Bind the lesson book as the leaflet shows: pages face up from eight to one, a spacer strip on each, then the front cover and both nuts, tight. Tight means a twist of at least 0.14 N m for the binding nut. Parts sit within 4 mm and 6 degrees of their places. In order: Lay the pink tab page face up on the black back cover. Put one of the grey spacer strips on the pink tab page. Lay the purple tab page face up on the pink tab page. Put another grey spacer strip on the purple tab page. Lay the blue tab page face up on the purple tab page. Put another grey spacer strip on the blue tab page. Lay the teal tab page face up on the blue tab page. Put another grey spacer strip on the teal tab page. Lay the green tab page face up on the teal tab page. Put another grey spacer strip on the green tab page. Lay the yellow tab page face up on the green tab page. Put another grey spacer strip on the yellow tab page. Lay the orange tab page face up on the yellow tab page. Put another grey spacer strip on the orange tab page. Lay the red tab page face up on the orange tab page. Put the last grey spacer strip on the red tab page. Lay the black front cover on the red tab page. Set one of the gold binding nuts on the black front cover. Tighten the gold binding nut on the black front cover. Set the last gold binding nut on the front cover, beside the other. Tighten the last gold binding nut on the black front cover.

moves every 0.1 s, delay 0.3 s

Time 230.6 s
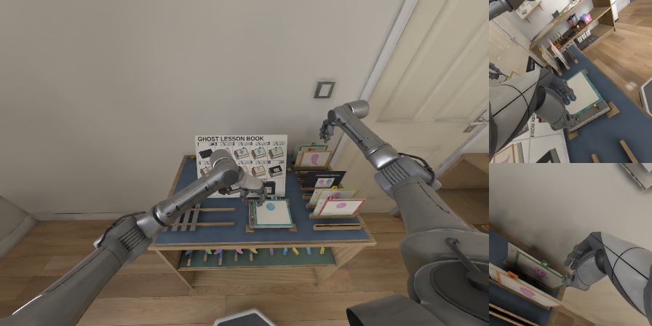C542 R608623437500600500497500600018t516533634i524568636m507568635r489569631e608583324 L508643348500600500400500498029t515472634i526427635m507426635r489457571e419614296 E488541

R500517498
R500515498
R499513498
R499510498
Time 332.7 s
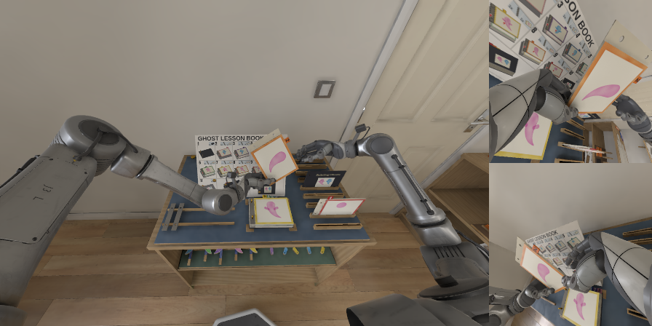C542 R556600370411536471481528594024t515531634i525571635m507570635r488572631e627611281 L526618358599506516517457411000t517459634i526442635m507442635r489453560e417552319 E488541

R520498486505500487500i501500500m499500500r500497500 L507502488489492490500t500484494
R520499485505500486500t500506499i500497499m500498500 L508501487488491490500t500484494
R520499484505499486500t500500501i500499500m500499500 L509502487488491490500t500484494
R521499484504499485500t500500501m500501500 L510501488488491490500t500484494
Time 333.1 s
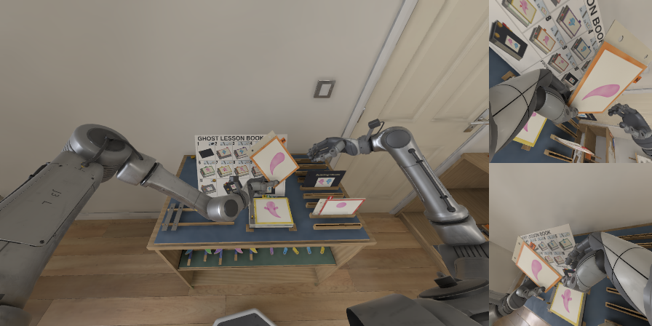C542 R566599368417548472484527595024t515531634i525571635m507570635r488571631e633604278 L529619355597498525520444419000t517459634i526442635m507442635r489453560e418558319 E488541

R521500485504500485500t500507498i499496499m500498499 L509502488488491489500t500484494e510518499
R520500485505500485500t500501500i500499500m500499500 L508501488488491489500t500484494
R519500484505499486500t500503499i500499500e508490486 L508502487488491490500t500484494i497510496
R519500484504499486500t500509497i500496499m500498499 L509502487489491490500t500484494
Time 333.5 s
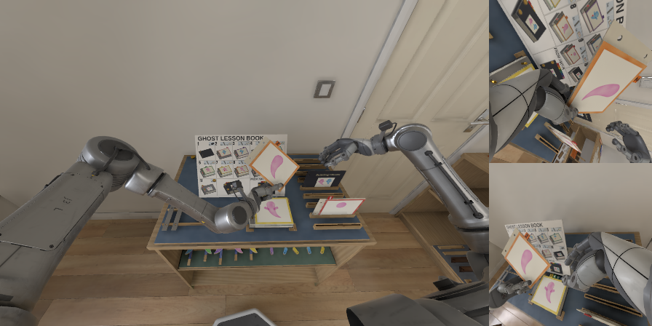C542 R575600362428565476489523597021t515532634i525569635m506569635r488569631e639598272 L533619351592490538520428433000t517459634i526442635m507443635r489453560e420565319 E488541

R520499484504499486500t500498501i500500501m500500501 L509502487489491490500t500484494
R520499484505499485500t499500500i500499500m500499500 L510501488488491490500t500484494
R519500484505499485500t499494502i500502501m500501501 L509501488488491490500t500484494
R519500484505500485500 L509500488488491490500t500484494
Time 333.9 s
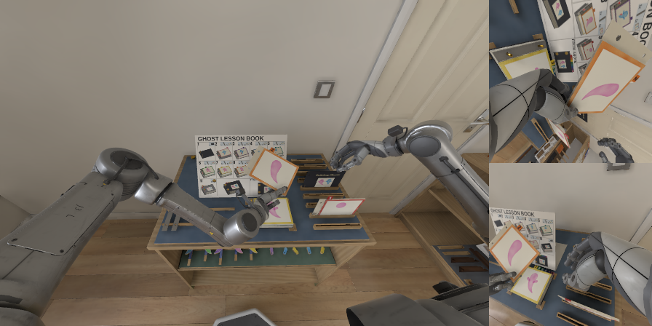C542 R584601357441578481492519598015t516536633i525567635m506568635r488569631e643594265 L536620348585485550516417447000t517459634i526442635m507443635r489453560e424573318 E488541

R518502485504500486500 L509500488488491490500t500484494
R517504486504499486500i500501500 L509501488488491490500t500484494
R517507489504499486500t500499500 L508503489489491490500t500484494
R516510491504500486500 L508504489489492490500t500484494
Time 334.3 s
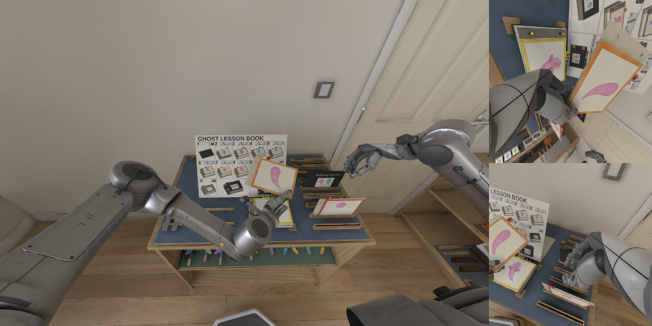C542 R593602352459590486495513599015t516535634i525567635m506568635r488569631e646590258 L539621344575483563510407464000t517458634i526442635m507443635r489453560e428581316 E488541

R513514493504500487500 L506507491490492491500t500484494
R511517495504500488500 L505510493490493492500t500484494
R509519497504499489500 L503513495491493493500t500484494
R508520498503499490500 L502515496492494493500t500484494
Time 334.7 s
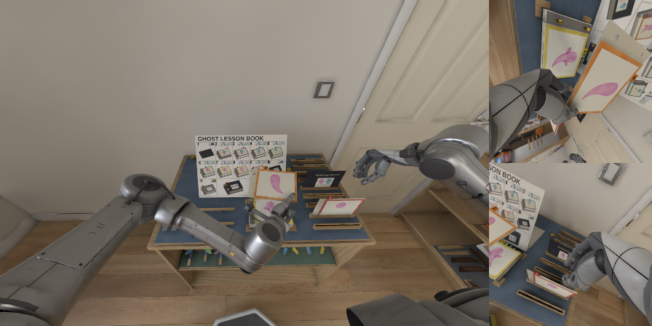C542 R602606347480598493497507600018t516533634i525568635m506568635r488569631e647589251 L543623340563485576498402483000t517458634i526442635m507443635r489453560e432590313 E488541

R507520499502500493500 L501516497494495494500t500484494
R505519499502500495500 L500516498495496495500t499484494
R502516498501500497500 L500513499495497496500t499484494
R500514498 L499510499496497497500t499484494
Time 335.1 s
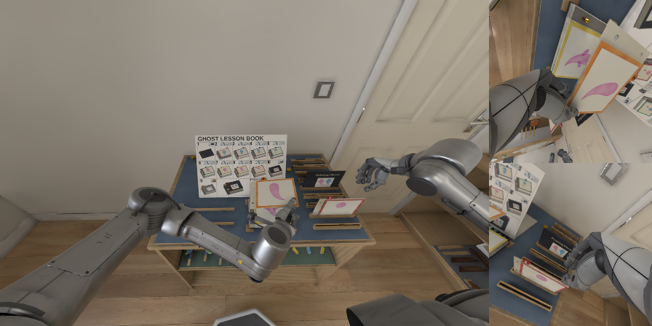C542 R607613346494600498497502600018t516533634i525568635m506568635r488569631e646591246 L544627339555489583489401494000t517458634i526442635m507443635r489453560e434599310 E488541

R499510499 L499507499497498497500t499484494
R499507499 L499506498498498498500t499484494
Lt499484494
Lt499484494
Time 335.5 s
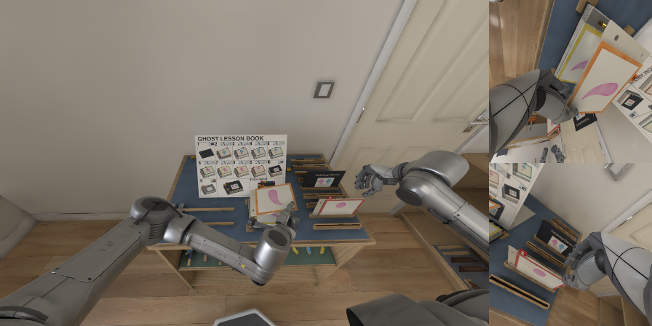C542 R609621346500600499497501600018t516533634i525568635m506568635r488569631e645595244 L544634339548492587482402501000t517458634i526442635m507443635r489453560e435604306 E488541

R499499499 L500499499t499484494
Lt499484494
Lt499484494
L499501499500500501500t499484494
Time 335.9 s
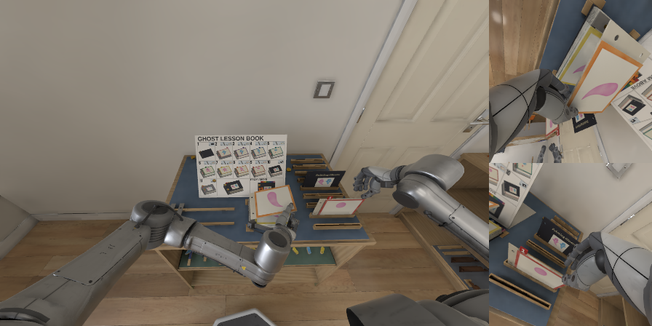C542 R609623346500600499497501600018t516533634i525568635m506568635r488569631e644596244 L544636339547493588480402503000t517458634i526442635m507443635r489453560e435606305 E488541

L499504499501500502500t499484495
L499506499501501502500t499484495
L499507499501501502500t499484494
L498507499501500502500t499484494
L499505499t499484494
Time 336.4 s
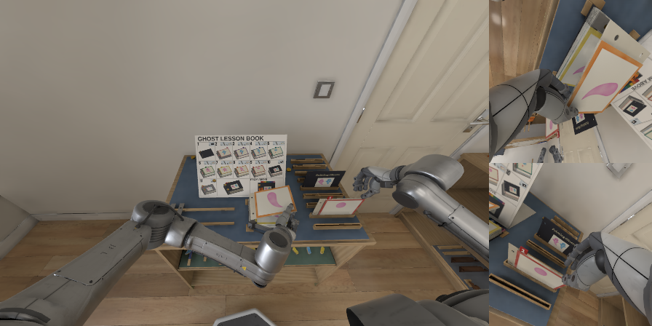C542 R609623347500600499497501600018t516533634i525568635m506568635r488569631e644596244 L544637339547493588481402503000t517459634i526442635m507443635r489453560e435606305 E488541

L499504499t499484494
Lt499484494
L499501499t499484494
Lt498484494
